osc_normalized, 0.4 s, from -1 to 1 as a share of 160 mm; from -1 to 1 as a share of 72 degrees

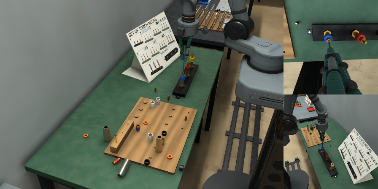R 430 -127 201, 0 0 -100, 68 -73 0, 7. Base. Camera 165 1161 892, 29 -76 -58, -93 -36 0

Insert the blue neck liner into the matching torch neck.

[-0.002, 0.000, -0.021, 0.000, 0.000, 0.000, 1.00, 0.000, 0.000, 0.000]
